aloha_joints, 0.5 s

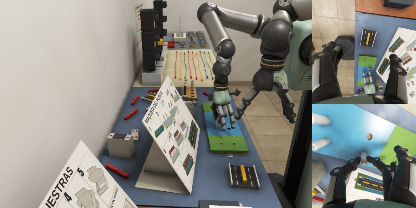R joints 108 1 -111 110 -63 10 90, 390 61 68, -1 3 -100, -31 95 3, 10, tips 0 -15 144, 23 78 145, 0 12 146, -23 78 145. L joints 8 131 4 131 -69 37 -48, 349 400 265, 0 0 -100, 100 -8 0, 126, tips 0 76 145, 23 -74 147, 0 -74 147, -23 -74 147. Torso joints 630. Base. Camera 676 1082 636, -1 -90 -43, -100 2 -3
[0.135, 2.280, 0.062, 2.294, -1.196, 0.645, -0.832, 1.00, 0.000, 0.076, 0.145, 0.023, -0.074, 0.147, 0.000, -0.074, 0.147, -0.023, -0.074, 0.147, 1.888, 0.011, -1.941, 1.914, -1.096, 0.176, 1.577, 0.08, 0.000, -0.015, 0.144, 0.023, 0.078, 0.145, 0.000, 0.012, 0.146, -0.023, 0.078, 0.145, 0.630, 0.000, 0.000, 0.000]

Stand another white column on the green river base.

[0.134, 2.280, 0.062, 2.293, -1.196, 0.645, -0.832, 1.00, 0.000, 0.076, 0.145, 0.023, -0.074, 0.147, 0.000, -0.074, 0.147, -0.023, -0.074, 0.147, 1.875, 0.006, -1.951, 1.907, -1.091, 0.163, 1.572, 0.00, 0.000, -0.006, 0.141, 0.023, 0.078, 0.145, 0.000, -0.001, 0.140, -0.023, 0.078, 0.145, 0.630, 0.000, 0.000, 0.000]
